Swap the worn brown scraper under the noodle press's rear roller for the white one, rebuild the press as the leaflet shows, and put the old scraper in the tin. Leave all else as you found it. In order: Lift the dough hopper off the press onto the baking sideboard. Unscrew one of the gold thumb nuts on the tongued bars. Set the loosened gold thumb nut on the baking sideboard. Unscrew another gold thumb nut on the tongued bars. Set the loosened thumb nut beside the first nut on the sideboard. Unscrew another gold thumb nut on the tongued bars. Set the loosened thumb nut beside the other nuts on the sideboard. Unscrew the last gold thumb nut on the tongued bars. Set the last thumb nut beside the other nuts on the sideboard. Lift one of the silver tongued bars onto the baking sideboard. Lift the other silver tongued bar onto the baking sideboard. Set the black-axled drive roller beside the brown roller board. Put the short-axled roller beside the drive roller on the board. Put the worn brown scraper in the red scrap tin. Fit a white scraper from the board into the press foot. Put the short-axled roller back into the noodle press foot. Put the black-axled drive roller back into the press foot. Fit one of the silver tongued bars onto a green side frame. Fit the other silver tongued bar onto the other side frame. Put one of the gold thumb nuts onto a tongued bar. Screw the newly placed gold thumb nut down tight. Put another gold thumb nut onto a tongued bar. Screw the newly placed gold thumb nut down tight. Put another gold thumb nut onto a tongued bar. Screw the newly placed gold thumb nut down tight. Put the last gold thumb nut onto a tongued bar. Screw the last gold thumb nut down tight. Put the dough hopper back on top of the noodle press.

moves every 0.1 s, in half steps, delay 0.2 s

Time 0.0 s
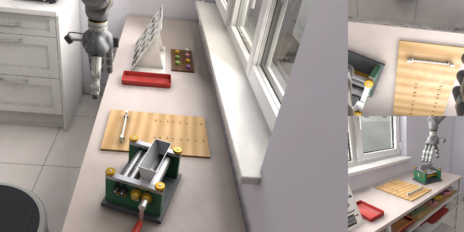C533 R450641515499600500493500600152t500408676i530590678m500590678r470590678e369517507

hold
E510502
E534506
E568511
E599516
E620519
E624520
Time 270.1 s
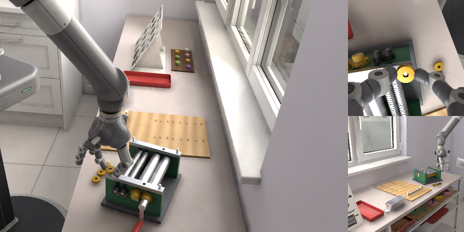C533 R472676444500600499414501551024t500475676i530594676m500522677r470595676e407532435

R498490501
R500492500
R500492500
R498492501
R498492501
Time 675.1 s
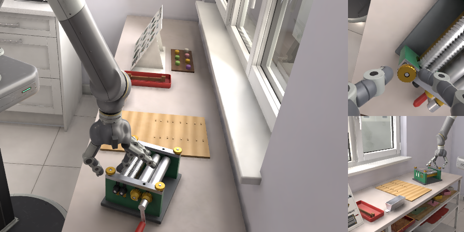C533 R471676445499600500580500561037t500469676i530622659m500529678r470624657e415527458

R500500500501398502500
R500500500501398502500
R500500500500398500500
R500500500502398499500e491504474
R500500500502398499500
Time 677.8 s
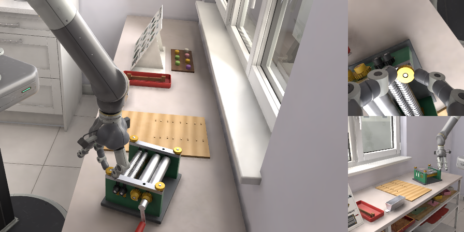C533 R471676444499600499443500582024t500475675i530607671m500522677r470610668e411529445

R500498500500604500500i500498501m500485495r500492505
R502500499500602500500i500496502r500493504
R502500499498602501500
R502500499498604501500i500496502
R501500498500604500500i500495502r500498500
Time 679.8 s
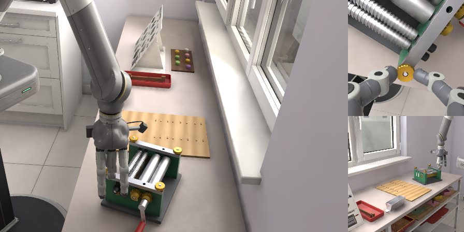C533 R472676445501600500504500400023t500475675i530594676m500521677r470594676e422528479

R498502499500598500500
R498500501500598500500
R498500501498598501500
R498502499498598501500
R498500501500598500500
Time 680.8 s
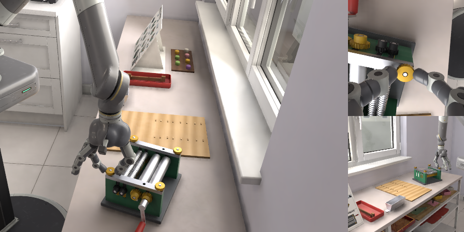C533 R472676444500600499404501528023t500475676i530594676m500521677r470594676e430538502

R499500498500500500500
Rt500509497m500488496
R498500499500500500500t500507498m500491497
Rt500502499m500497499
R499500498t500499500m500501500
Rt500498500m500502500
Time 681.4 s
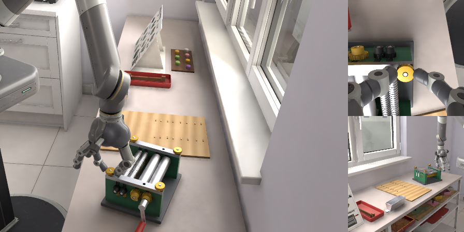C533 R472676444500600499407500536025t500474676i530594676m500522678r470594676e431539504

R500502500500492500500t500497500m500503500
R500502500500456500500t500496500m500504500
R498500501500416500500t500495500i500513493m500505500r500514493
R498498499502398499500t500497500i500522488r500517491
R500498500502396499500r500521488
R502498501500396500500i500513492r500518488
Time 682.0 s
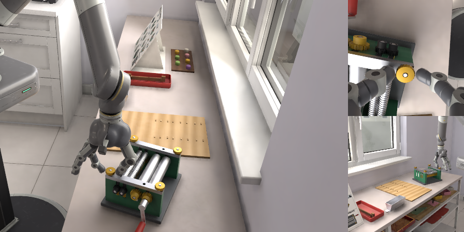C533 R472676444500600499400500493034t500470676i530600673m500527678r470601673e428534496

R500500500500396500500i500511492m500501500r500513490
R500500500500398500500i500509493r500508493
R500500500500398500500
R500500500500398500500i500502498r500505496
R500498500500398500500
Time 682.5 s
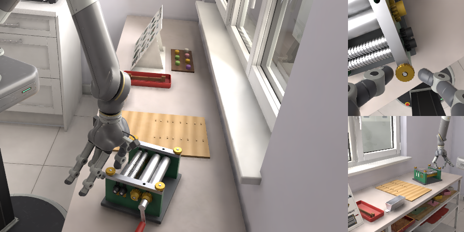C533 R472676445501600499462500407037t500469676i530624658m500529678r470621661e424530484

R498498501502398501500i500502498
R500500500502398501500i500503497r500501499
R499500498500398500500
R498500499500398500500
R498500501500398500500
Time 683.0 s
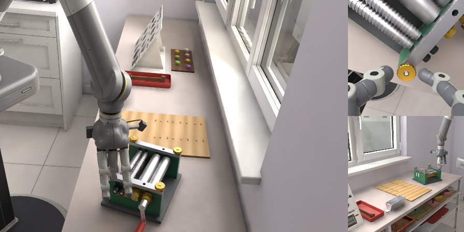C533 R472676445500600500549500413037t500469676i530622659m500529678r470625657e420527473

R500500500500398500500
R500500500502398499500
R500500500502398499500
R499500498500398500500
R500500500500398500500
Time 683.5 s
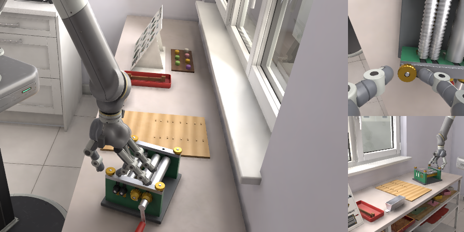C533 R471676445500600501600500495037t500469676i530622659m500529678r470625657e417527464

R500500500500398500500
R499500498500398500500
R500500500500398500500
R502500499500398500500
R500500500500398500500
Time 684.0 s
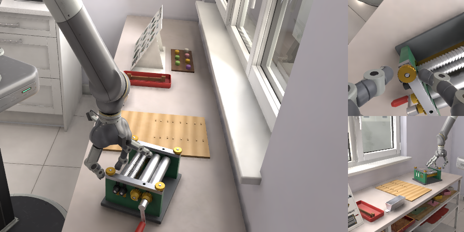C533 R470676444500600500558500581037t500469676i530622659m500529678r470625657e413527455

R500500500500398500500
R500500500500398500500
R500500500500398500500
R500500500500398500500i500504496
R500500500500406500500e494506477
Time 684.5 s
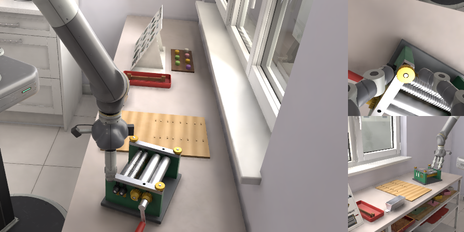C533 R471676444500600500462500593037t500469676i530622659m500529678r470625657e410529445

R500500500500442500500
R500500500500480500500
hold
R500500500
Rt500504500i500503498m500496500
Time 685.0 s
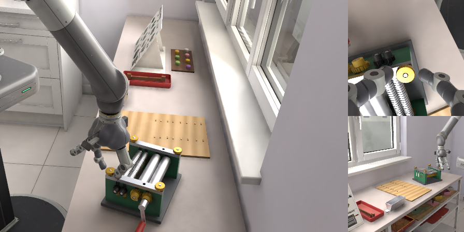C533 R471676444500600499419500558037t500469676i530622659m500529678r470625657e409530442

Rt500505500
Rm500496500
Rt500505500m500496500
Rt500505500m500496500
Rt500499500m500496500
Rt500501500m500499500
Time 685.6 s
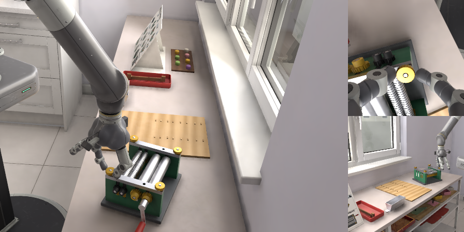C533 R472676444500600499419500558027t500474676i530624657m500524678r470625657e409530442

Rt500504498i500498502m500494498r500498502
Rt500510497i500493506m500489496r500494505
Rt500512496m500485494r500493506
Ri500492506r500493506
Ri500492506r500492506
Ri500492506m500486495r500492506
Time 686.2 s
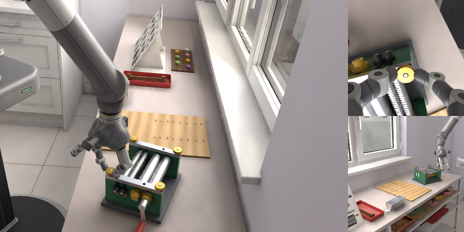C533 R472676444500600499419500558023t500475675i530618663m500522677r470619662e409530442

Ri500492505r500492506
Ri500492505r500492505
R500498500500508500500i500492505
R500498500500544500500i500492505r500497502
R500500500500584500500i500492505r500496502
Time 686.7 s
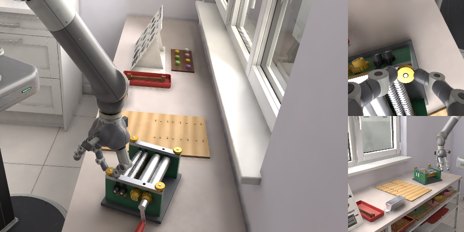C533 R471676444500600499423500564023t500475675i530605671m500522677r470606671e410530442

R500500500500602500500
R500498500500604500500
R500498500500604500500i500499500r500496502
R502498499500602500500
R502498499500602500500r500496502
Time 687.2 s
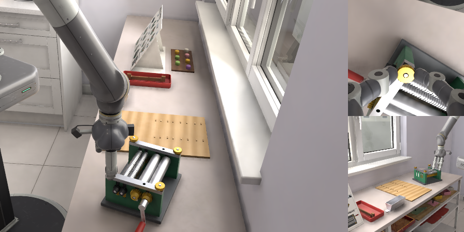C533 R471677444500600500500500600023t500476675i530598675m500522677r470602673e412528450

R502498499500604500500i500498501m500485495
R502498499500604500500
R501498498500602500500i500497501r500498501
R501498498500602500500
R501500498500604500500
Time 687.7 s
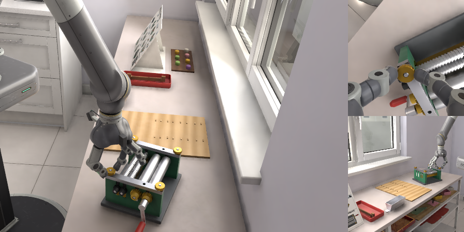C533 R471676445500600501589500545023t500476675i530595676m500522677r470598675e415527459

R501500498500604500500
R501498498500598500500
R501500498500574500500
R499502498498552501500
R499500496498562501500
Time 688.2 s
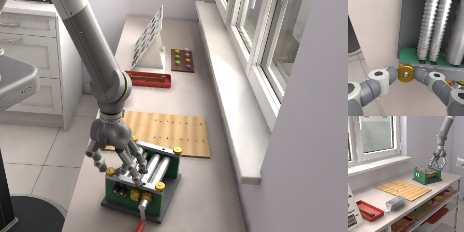C533 R472677445500600501594500466023t500475675i530595676m500521677r470597676e418527467

R499500496500586500500
R499502496500596500500
R497500497500598500500
R497500497500600500500
R497502497500598500500
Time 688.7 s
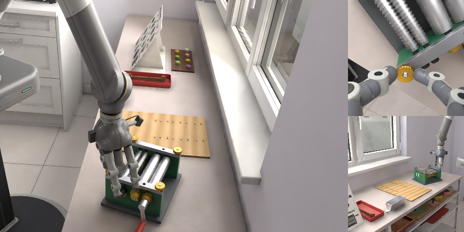C533 R472677445501600501541500409023t500475676i530595676m500521677r470597676e421527474

R498500499500598500500
R496500499500598500500e515512546
R496500499501598502500
R496500499499598502500
R496500499498600501500
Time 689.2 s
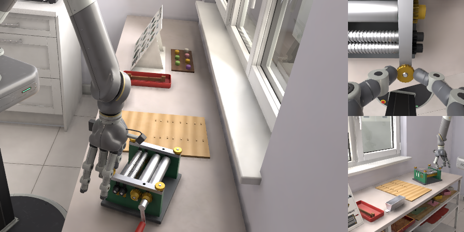C533 R472677445501600500449501414023t500475676i530595676m500521677r470597676e425530485

R496500499500600500500
R498500499500598500500
R498500499500598500500
R498500501500598500500
R498500501501590502500
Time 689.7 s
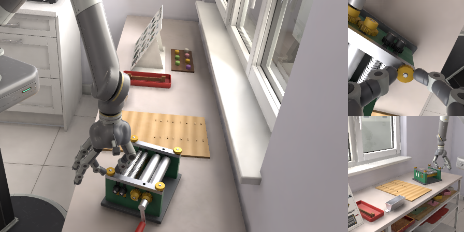C533 R472677444501600500400501493023t500475675i530595676m500521677r470597676e429535497

R498500501501556502500
hold
hold
hold
R498500501498500501500t500506499m500493498
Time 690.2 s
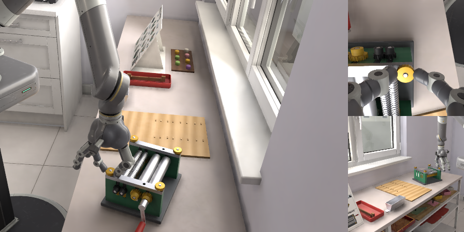C533 R472677444500600500407500536023t500475675i530595676m500521677r470597676e431539503

Rt500499500m500499500
Rt500498500m500501500
R500500500500492500500t500497500m500503500
R500502500500454500500t500497500m500504500
R500502500500416500500t500497500m500504500
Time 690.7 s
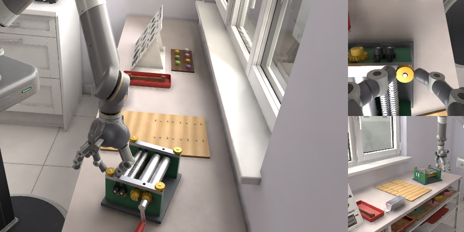C533 R472677444500600499406500534027t500472676i530595676m500523678r470597676e431539504

R501500502500398500500t500497500
R501500502501396502500t500497500
R500500500501396502500
R500500500500396500500t500499500i500511494m500502500r500510494
R500498500502398499500i500519489r500517490
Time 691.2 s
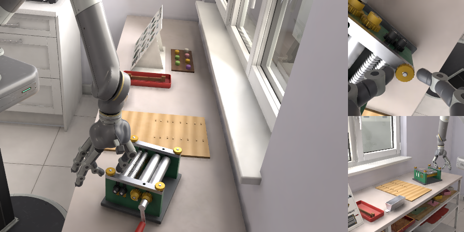C533 R472677445500600499423500437034t500469676i530595676m500527678r470597676e427532491

R500498500502398499500i500520488m500502500r500516490
R500500500500396500500i500518488r500516489
R500500500500398500500i500513491r500513490
R500500500501398502500i500508493
R499500498501398502500i500504496r500505495
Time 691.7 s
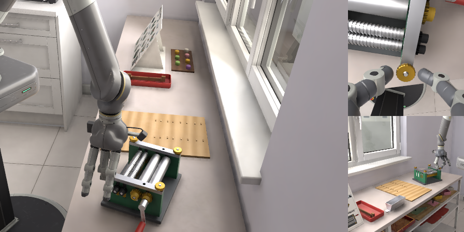C533 R472677445501600500502500400037t500469676i530620661m500529678r470619662e423528480

R500500500500396500500i500502498
R500498500502398499500
R500500500502398499500r500502499
R500500500500398500500
R498500501500398500500
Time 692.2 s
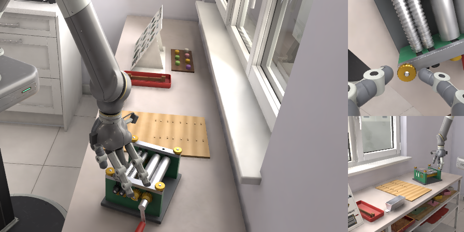C533 R471677445501600500590500457037t500469676i530624657m500529678r470626656e419527469

R500500500501398502500
R499500498501396502500
R500500500500396500500
R500500500500398500500
R500500500500398500500
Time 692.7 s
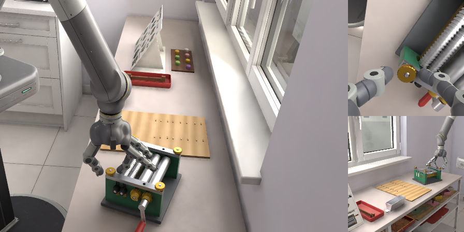C533 R471677445500600500584500554037t500469676i530624657m500529678r470625657e416527460

R500500500500398500500
R499500498500398500500
R499500498501396502500
R500500500501398502500
R500500500500398500500
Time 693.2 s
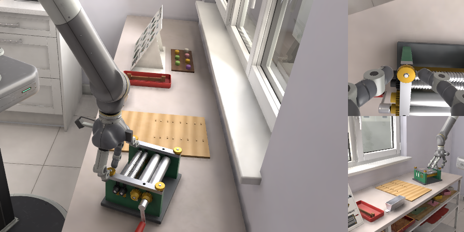C533 R471677444499600499510501600037t500469676i530624657m500529678r470625657e413528451

R500500500500404500500
R500500500500442500500
hold
hold
hold
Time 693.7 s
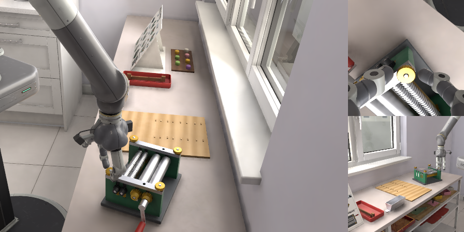C533 R471677444500600499446501584037t500469676i530624657m500529678r470625657e411529445

R500500500500500500500t500504500m500497500
Rt500505500m500496500
Rt500505500m500496500
Rt500505500m500496500
Rt500505500m500496500
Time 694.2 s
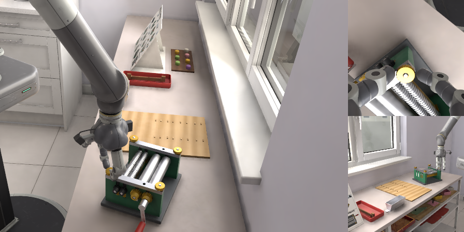C533 R471677444500600499447501585030t500473676i530624657m500526678r470625657e411529445

Rt500502500m500496500
Rt500499500m500500501
Rt500508497i500497502m500489496r500498501
Rt500517494i500494505m500476490r500495504
Rt500524490i500492506m500467484r500492507
Ri500492506r500493506
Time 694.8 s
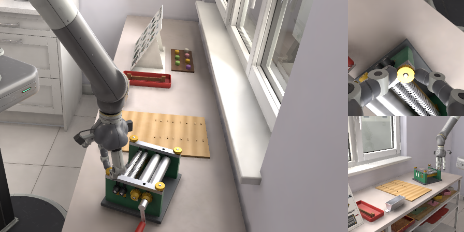C533 R471677444500600499447501585023t500476676i530622659m500521677r470620661e411529445

Ri500492506m500468485r500494504
Ri500492505r500495504
Ri500492505r500495503
Ri500492505r500494504
Ri500493504
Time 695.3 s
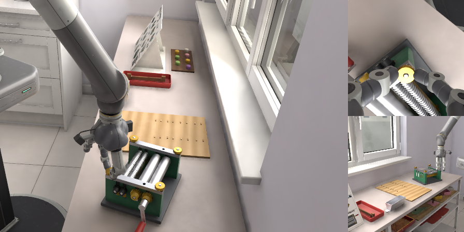C533 R471677444500600499447501585021t500477675i530608668m500521677r470609669e411529445

Ri500493504r500495503
Ri500494504
R499498502
Ri500494503r500498501
Ri500494503r500498501
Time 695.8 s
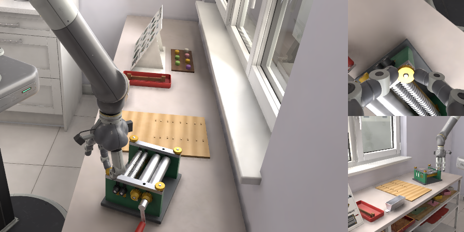C533 R471677444500600499447501585021t500477675i530600674m500521677r470603673e411529445

hold
hold
R498498501500538500500r500498501
R498498501500574500500
R499498502500586500500
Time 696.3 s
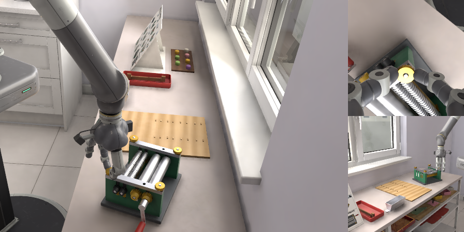C533 R471677444499600499457501590021t500477675i530595676m500521677r470601674e411529446

R500498500500588500500
R500498500500588500500
R500498500500586500500
R500498500500586500500
R500498500500586500500
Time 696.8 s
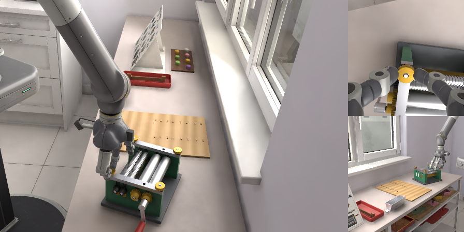C533 R471677445499600500546500589021t500477675i530595676m500521677r470600674e414528453

R500498500499586498500
R500498500499582498500
R500496500500562500500e510496528
R500496500500542500500
R500498500500534500500
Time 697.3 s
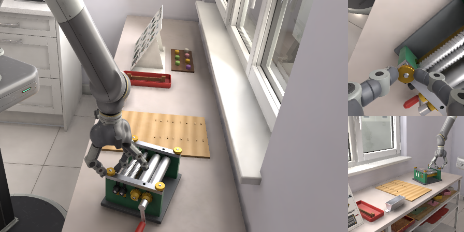C533 R471677445500600501591500540021t500477675i530595676m500521677r470600674e416527460

R499498498500534500500
R499498498500534500500
R498496501500532500500
R498496499500532500500
R499498498500534500500
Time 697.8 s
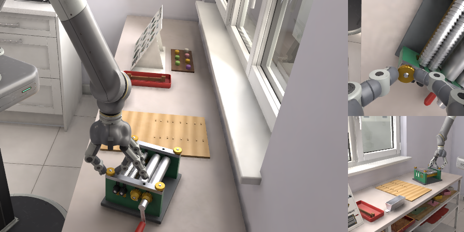C533 R471677445500600501600500508021t500477675i530595676m500521677r470600674e417527463

R499498498498534501500
R498498501498534501500
R498498499500534500500
R498496499500532500500
R498498499500532500500
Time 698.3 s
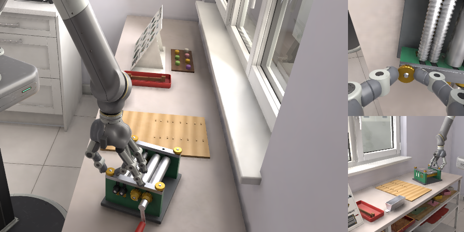C533 R471677446500600500596500472021t500477675i530595676m500521677r470600674e418527467

R498498499500534500500
R498498499500534500500
R498498499500534500500
R498498499500534500500
R498498499500534500500
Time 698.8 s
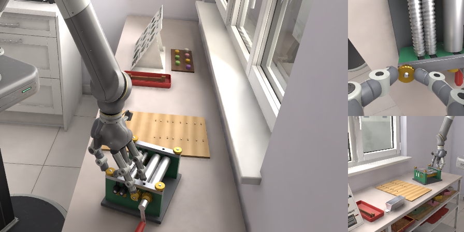C533 R472677446500600500584500446021t500477675i530595676m500521677r470600674e419527470

R498498499500534500500
R498498499500534500500
R498498499500534500500
R498498499500534500500
R498498499500534500500
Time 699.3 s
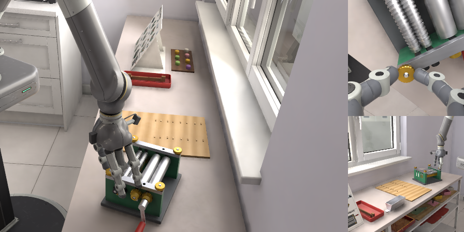C533 R472677446501600500562500422021t500477675i530595676m500521677r470600674e420527473

R496498499500534500500
R496498499500534500500
R498498499501534502500
R498498501501526502500
R498498501500516500500
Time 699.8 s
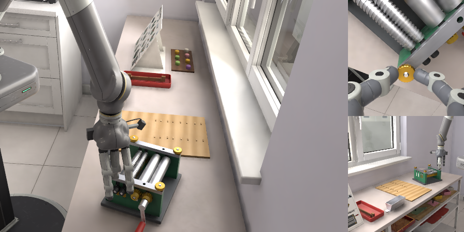C533 R472677445501600500535500406021t500477675i530595676m500521677r470600674e422528476

R498498501500512500500
R498498501500512500500
R498498501500512500500
R498498501500512500500
R498498501500514500500
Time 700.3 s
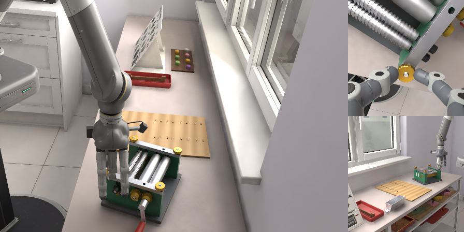C533 R472677445501600500522500402021t500477675i530595676m500521677r470600674e422528477

R498498501500514500500
R498498499500512500500
R498498499500512500500
R498498501500514500500
R498498501500514500500
